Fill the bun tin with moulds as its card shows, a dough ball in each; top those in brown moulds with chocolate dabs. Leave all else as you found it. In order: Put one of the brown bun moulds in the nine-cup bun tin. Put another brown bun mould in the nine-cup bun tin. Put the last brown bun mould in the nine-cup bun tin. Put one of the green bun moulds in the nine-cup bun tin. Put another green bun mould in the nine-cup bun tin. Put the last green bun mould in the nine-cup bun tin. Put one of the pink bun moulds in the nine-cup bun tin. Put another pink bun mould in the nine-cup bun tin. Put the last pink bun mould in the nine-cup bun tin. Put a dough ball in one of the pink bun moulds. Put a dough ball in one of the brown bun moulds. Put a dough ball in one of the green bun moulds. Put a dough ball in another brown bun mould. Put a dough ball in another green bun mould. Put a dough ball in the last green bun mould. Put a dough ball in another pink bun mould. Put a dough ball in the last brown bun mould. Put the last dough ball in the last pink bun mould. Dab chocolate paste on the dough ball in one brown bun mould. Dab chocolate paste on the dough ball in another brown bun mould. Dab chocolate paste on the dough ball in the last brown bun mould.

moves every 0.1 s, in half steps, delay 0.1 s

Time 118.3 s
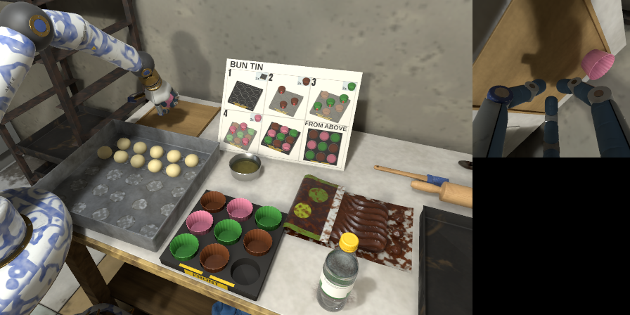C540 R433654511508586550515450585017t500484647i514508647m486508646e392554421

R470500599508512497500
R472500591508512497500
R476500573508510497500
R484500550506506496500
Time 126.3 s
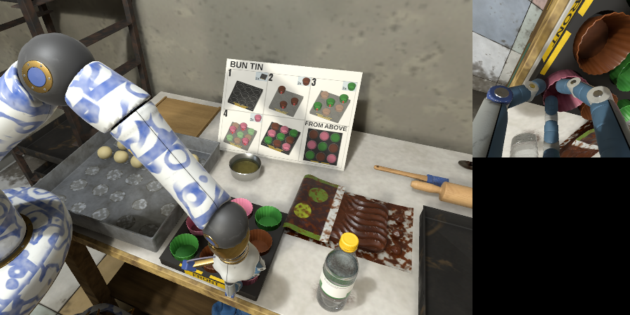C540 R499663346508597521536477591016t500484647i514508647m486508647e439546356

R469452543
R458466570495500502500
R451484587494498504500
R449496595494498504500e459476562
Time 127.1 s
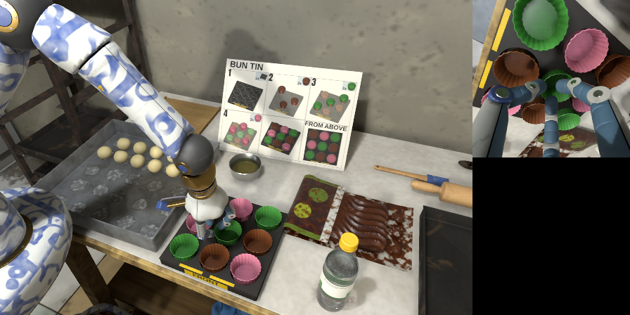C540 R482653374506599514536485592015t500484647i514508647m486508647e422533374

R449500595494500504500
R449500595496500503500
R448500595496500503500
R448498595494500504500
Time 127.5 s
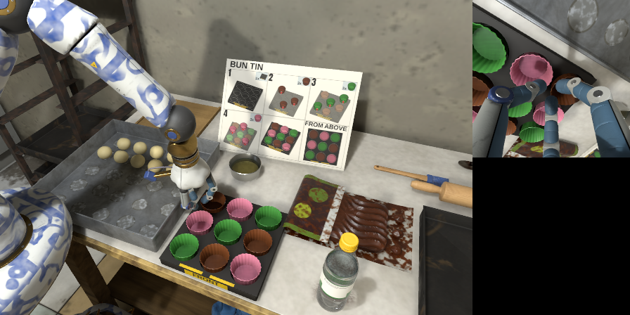C540 R470653395504599509536490593015t500484647i514508647m486508647e413531385

R449500597494500504500e455508558
R449500595495500502500e455512553
R448500595495500502500e458514548
R450498594496500504500e460516547
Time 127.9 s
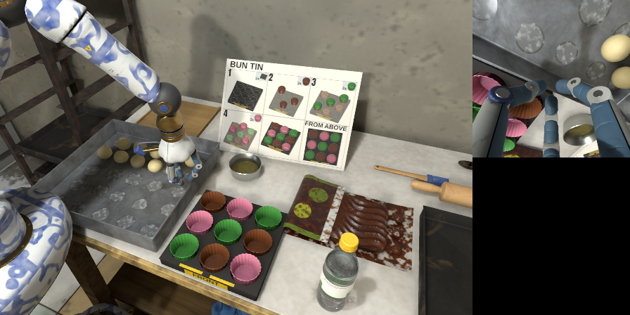C540 R459653416502600505537495593015t500484647i514508647m486508647e403532397

R451500592496498504500
R456500579496498503500
R467500557497500501500
R480500535
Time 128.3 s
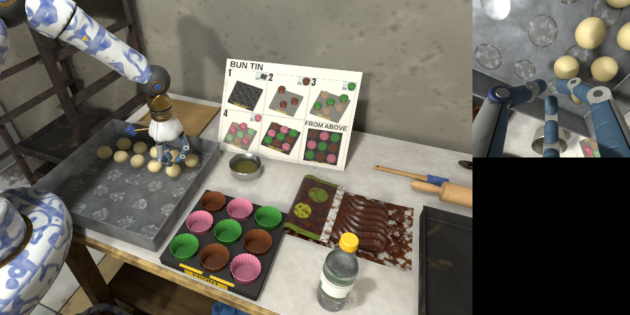C540 R448653435500600500536499593015t500484647i514508647m486508647e394536406

hold
R498500504
hold
hold
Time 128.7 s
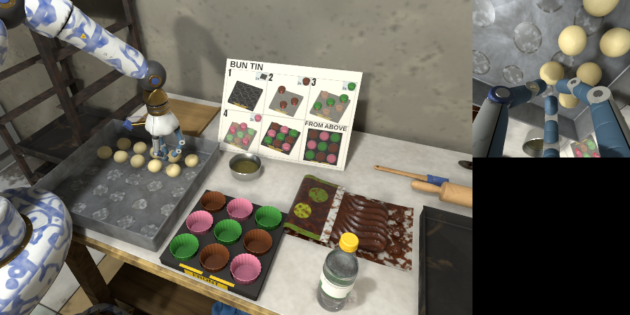C540 R446653440500600500536500593015t500484647i514508647m486508647e392537408

R502506501t500495500i505503500m495503500
R504516502t500489500i510506500m490505500
R504528502t500484500i514508500m486508500
R504540502t500485500i513507500m487507500
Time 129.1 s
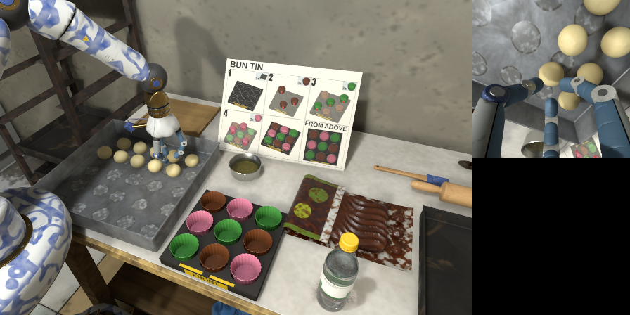C540 R446656440500600500536500593029t500477647i519511647m481511646e393538409

R502550501t500491500
R502550501
R500540500i502501500
R500524500
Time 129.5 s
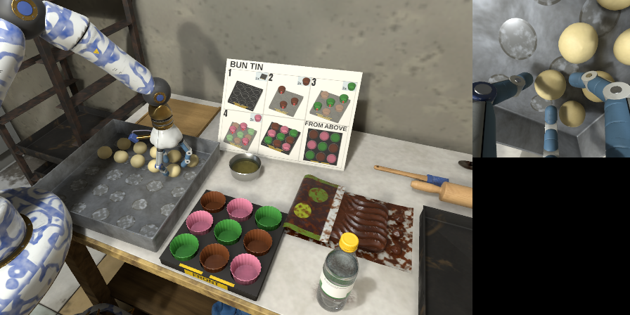C540 R447666440500600500536500593053t500465647i530517647m470517646e397544413

R498510499
hold
R500500500
hold
R500500500t500503500i497499500m502499500
R500502500t500506500i493496500m507496500
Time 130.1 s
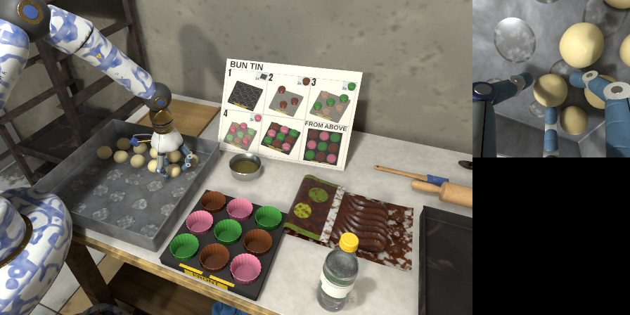C540 R447668440500600500536500593054t500465647i530517647m470517646e398546414

Ri496498500m509495500
Rt500506500i496497500m504498500
Rt500503500i498499500
Rt500503499i497498499m502499499
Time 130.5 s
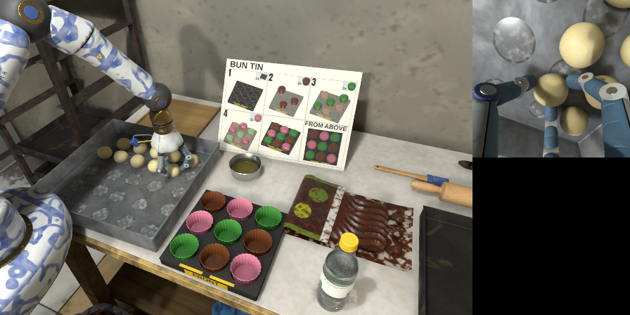C540 R447669440500600500536500593042t500471647i525515647m476514647e398546414

R500498500m503498499
R500488500
R500474500i498499500
R499452497
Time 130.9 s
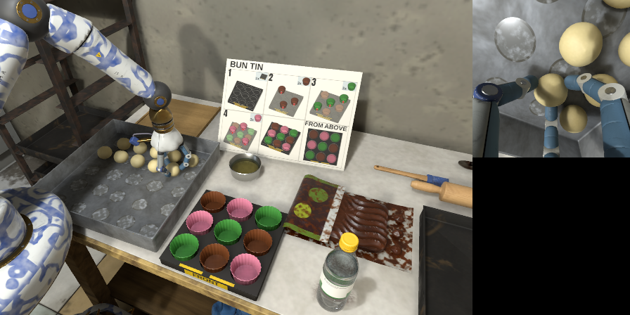C540 R447667440500600500536500593039t500473646i524514646m477514646e398545413

R504436493
R519430471
R533438447e500466464
R547462425
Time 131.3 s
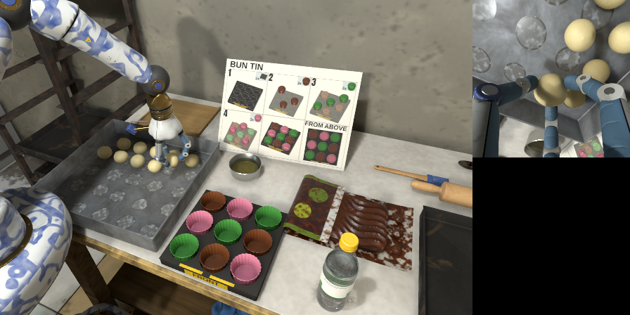C540 R449654436501600500536499593038t500473646i523514647m477514646e395538408

R553486417
R556498412
R556500412
R556500412
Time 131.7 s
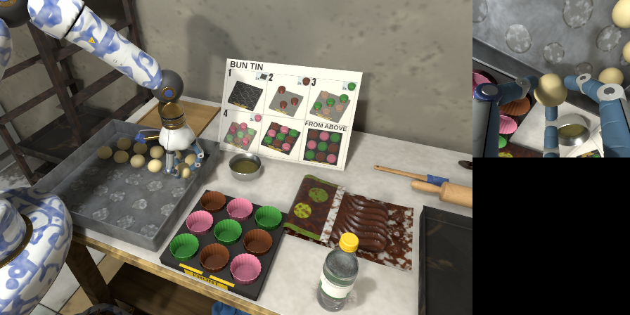C540 R461650418500600501536499593038t500473646i523513647m477514646e401534400

R556500412
R556498412
R557498410e539510475
R557500410e541514476
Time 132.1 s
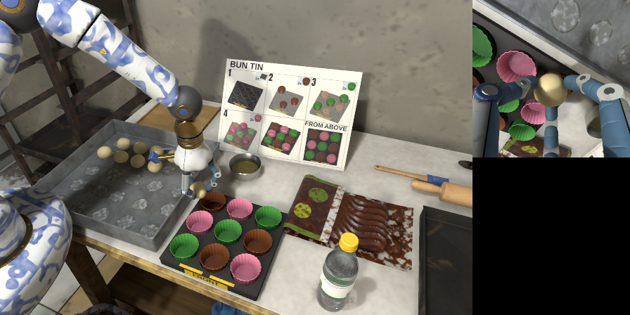C540 R473650398500600501536499593038t500473646i523513647m477514646e411534392

R556500412e543514468
R555500409498500499500e545514464
R554498411
R556498412
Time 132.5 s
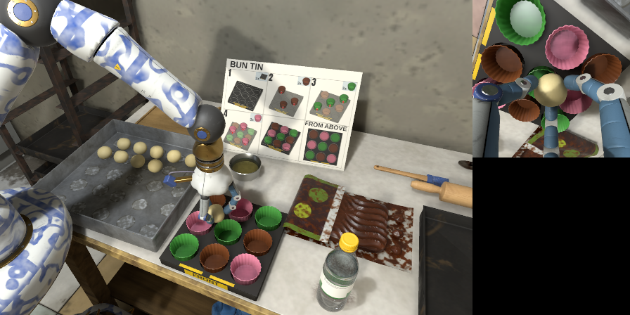C540 R485650379500600500536500593038t500473646i523513647m477513646e420537386

R555502413
R554508415
R550516420
R536530442
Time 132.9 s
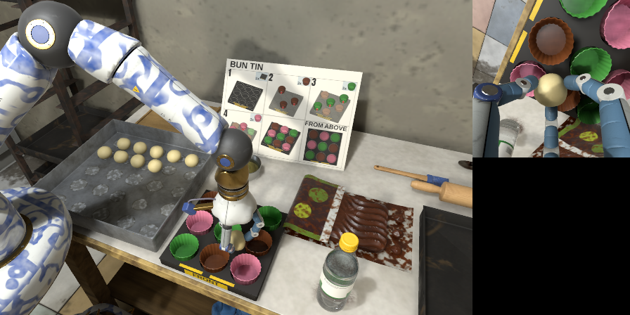C540 R497652360499600500536500593038t500473646i523513647m477513646e431542377

R523542464
R510542485
R503534495
R501518498
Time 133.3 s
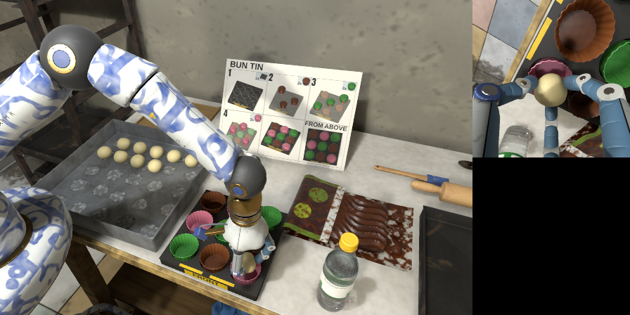C540 R502660353500600500536500593038t500473646i523513647m477513646e438549372

hold
R499500502
hold
hold
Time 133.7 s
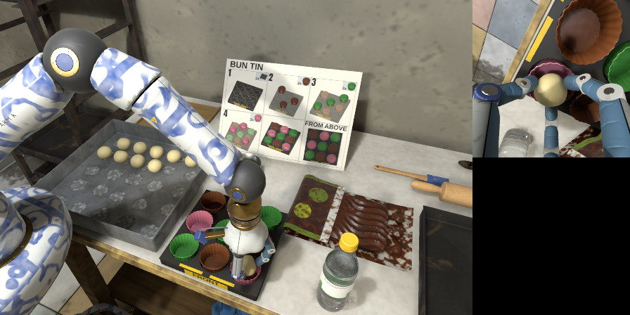C540 R502662353500600500536500593037t500473646i523513647m477513646e439551371

R500498500t500499500i501500500m499500500
R499494502t500495500i504503500m495503500
R496476507t500493500i507504500m493504500
R491460518t500494500
R479462546t500496500e470476532
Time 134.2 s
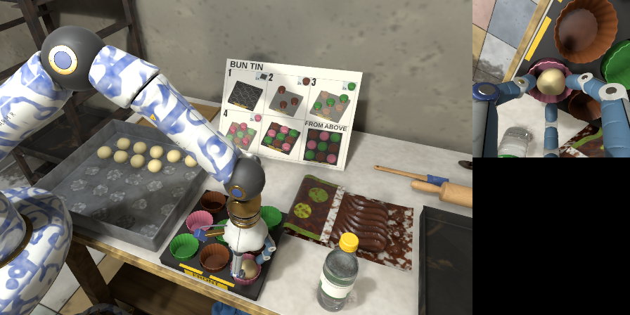C540 R502659353500600500536500593046t500469646i526515647m473515646e438549372

R469472574e463476546
R463486591
R461496595
R460500596
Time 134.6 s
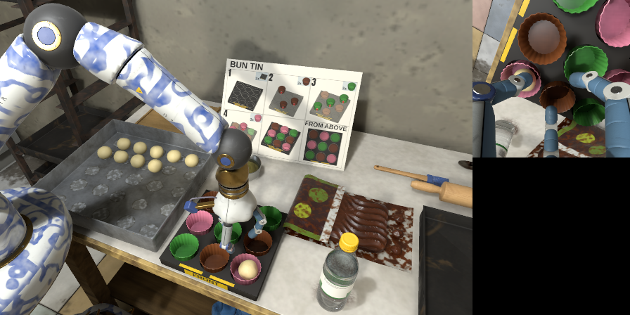C540 R496653368501600500536500593054t500465646i530517647m470517646e430543380

R459500598
R459500594
R459500594
R460498596
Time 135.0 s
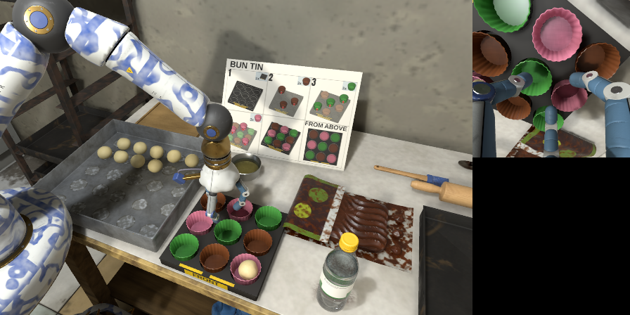C540 R487653389501600500536500593054t500465646i530517647m470517646e422541389

R459498598
R460500596
R461500595
R460500596e467512544
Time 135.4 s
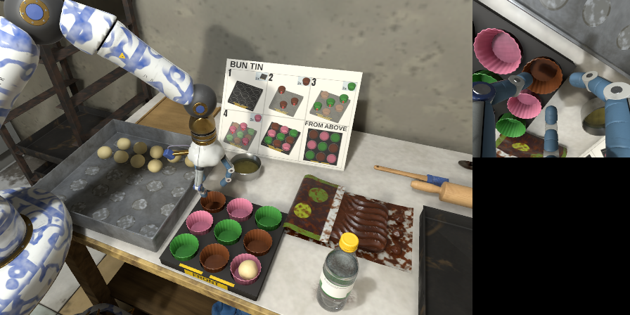C540 R478653410500600499536500593054t500465646i530517647m470517646e414541398

R458500596e467514544
R458500596502502501500e469516538
R459500594
R462500593
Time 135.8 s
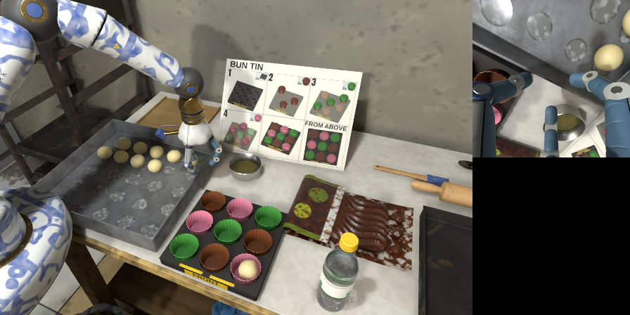C540 R469653431500600499537500593054t500465646i530517647m470517646e407544407

R465500587
R471500566
R479500546
R490500524
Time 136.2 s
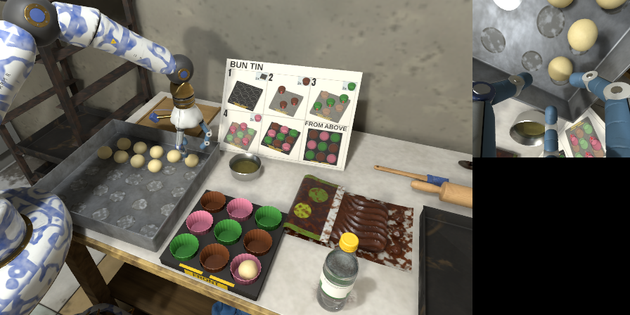C540 R461653449500600499537501593054t500465646i530517647m470517646e402548414

hold
hold
hold
hold
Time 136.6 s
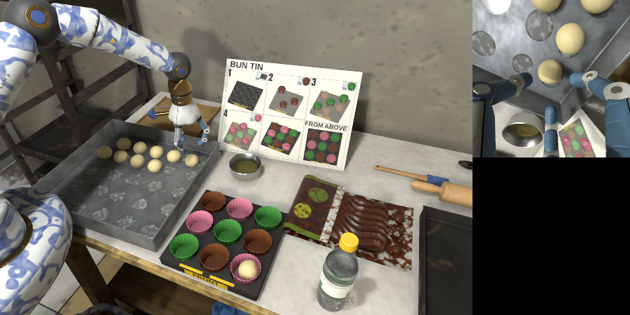C540 R460653452500600500537500593054t500465646i530517647m470517646e401549415

R501524498
R501548498
R500558500500498500500
R498556499
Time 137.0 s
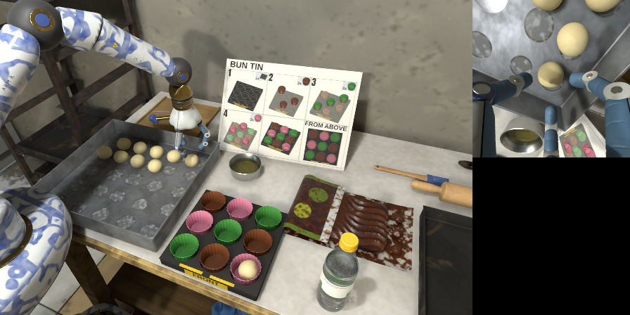C540 R460659452500600500537500593054t500465646i530517647m470517646e402551416

R499542497
R500526500
R500512500
hold
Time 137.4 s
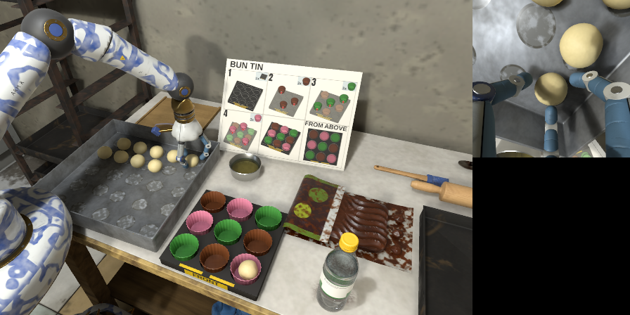C540 R460668452500600500536500593054t500465646i530517647m470517646e405556418

hold
hold
R500500500t500505500i496497500m504497500
Rt500510500m508495500
Rt500507500i496498500m504498500
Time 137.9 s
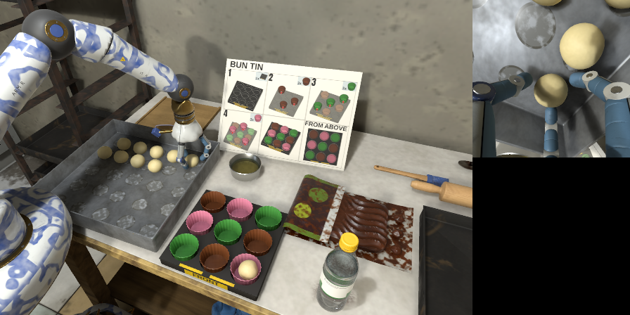C540 R460669452500600500536500593052t500466646i530517647m471517646e405556418

R500500500t500505500i495498500m504498500
Rt500503500i495498500m504498500
R500498500t500501500i499499500m501499500
R500488500t500502499i498499499m503498499
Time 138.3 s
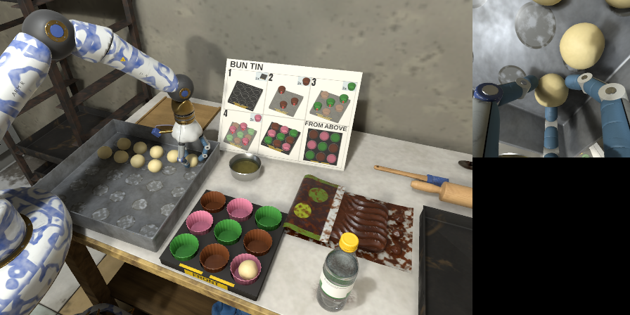C540 R460669452500600500536500593040t500473647i524514647m476514647e405556418

R500474500t500503499i498499499
R501450498e484476492
R505432491
R518430469
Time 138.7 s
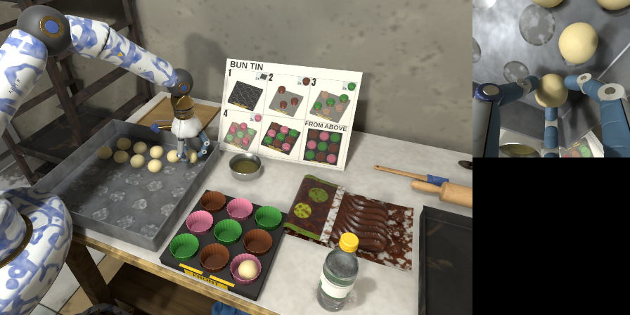C540 R460663452500600500536500593038t500474646i524514646m476514647e403553417

R533440443
R548464423t500501500
R553486413
R556498407
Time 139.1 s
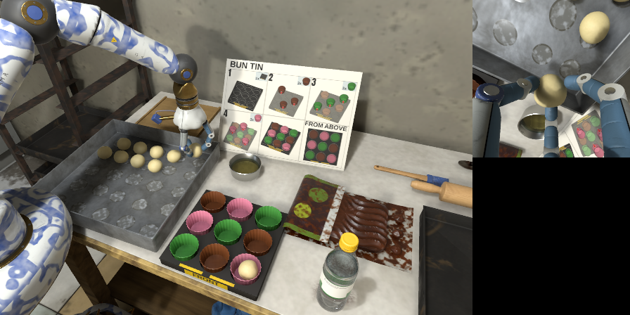C540 R467651441500600500536500593037t500475646i524514646m477514647e405545410

R556500407
R555500409
R556500407e537502472
R556498407
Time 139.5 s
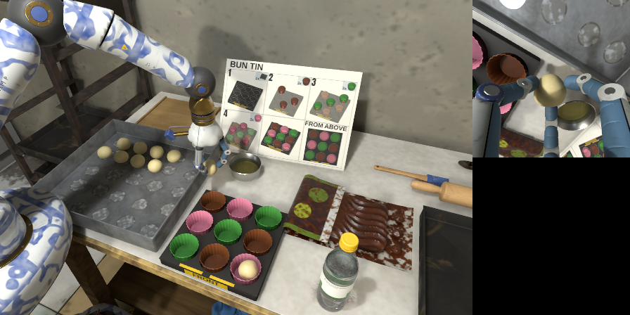C540 R479650421500600500536500593037t500474647i524514646m477514646e413543401

R555500409
R555500409
R556500407
R556498407
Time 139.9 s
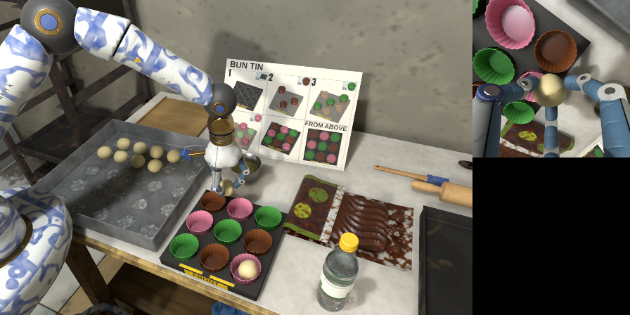C540 R491650400499600500536500593037t500474647i523514646m477514646e423545394

R555500409
R553506408
R550514413
R538530438
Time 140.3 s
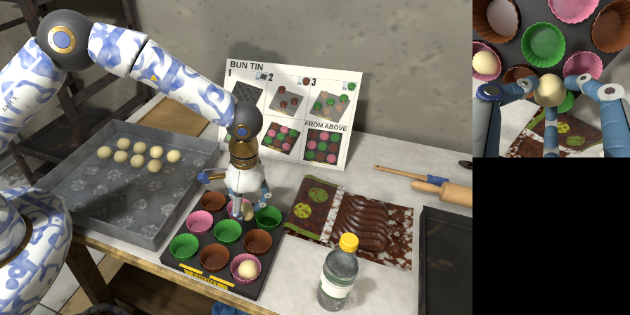C540 R503651380499600500536500593037t500475647i523514646m477513646e433549384

R523544464
R511544483e517528502
R504536493e510522507
R501520498e503510504
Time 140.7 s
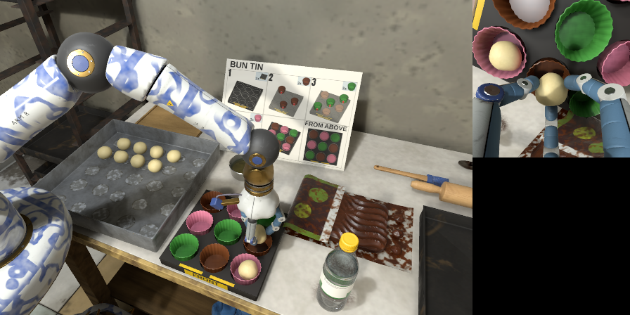C540 R509659371499600500536500593037t500475647i523514646m477513646e439556380

Re500502500
hold
hold
R499498502
R499494502t500499500i501500500m499500500
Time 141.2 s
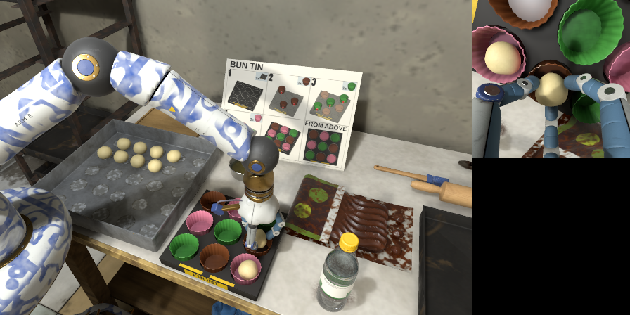C540 R509662370500600500536500593037t500475647i523514646m477513646e440557380

R493478505t500494500i504502500m496502500
R484460514t500491500i507504500m493504500
R463460537t500492500
R442472558
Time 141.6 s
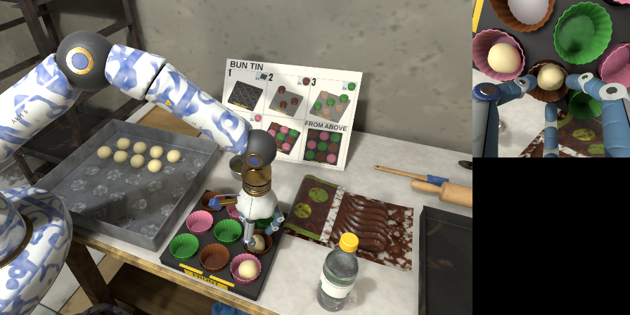C540 R508657372500600500536500593045t500469647i526515646m474515646e438554381

R429486569
R426494570
R425498572
R425500574
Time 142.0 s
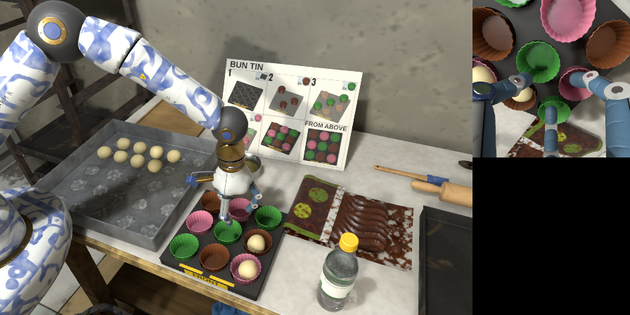C540 R493653386500600500536500593054t500465647i530517646m470517646e426544388

R426500575e445478537
R425500574
R425500572
R425500572
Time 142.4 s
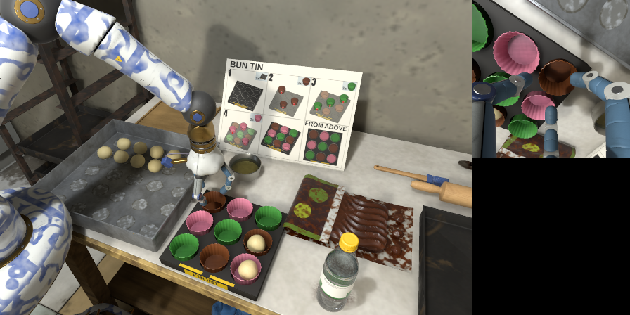C540 R477653402500600500536500593054t500465647i530518646m470517646e414538395

R425500574
R426498575
R427498573
R425500572e445498528
